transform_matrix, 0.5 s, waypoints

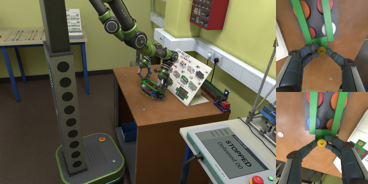R 514 -160 88, 2 0 -100, 94 35 2, 17, tips 0 -20 145, 12 14 147, -12 14 146. L 486 44 88, 2 -1 -100, -99 17 -2, 15, tips 0 18 145, 12 -16 147, -12 -14 146. Base. Camera -277 -1238 826, 42 76 -50, 88 -47 4
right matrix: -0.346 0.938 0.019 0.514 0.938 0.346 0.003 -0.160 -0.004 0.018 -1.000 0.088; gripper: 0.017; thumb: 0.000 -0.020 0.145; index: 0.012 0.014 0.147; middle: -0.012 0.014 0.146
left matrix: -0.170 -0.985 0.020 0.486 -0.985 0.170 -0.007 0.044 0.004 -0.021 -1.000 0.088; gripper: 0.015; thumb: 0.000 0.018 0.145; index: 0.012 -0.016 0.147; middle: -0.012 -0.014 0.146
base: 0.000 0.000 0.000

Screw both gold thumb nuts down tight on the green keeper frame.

right matrix: 0.776 0.630 0.015 0.514 0.631 -0.776 -0.015 -0.159 0.002 0.021 -1.000 0.088; gripper: 0.000; thumb: 0.000 0.001 0.137; index: 0.012 0.001 0.141; middle: -0.012 0.000 0.141
left matrix: -0.987 -0.159 0.005 0.487 -0.159 0.987 -0.014 0.044 -0.003 -0.015 -1.000 0.087; gripper: 0.000; thumb: 0.000 -0.003 0.136; index: 0.012 0.000 0.140; middle: -0.012 -0.001 0.140
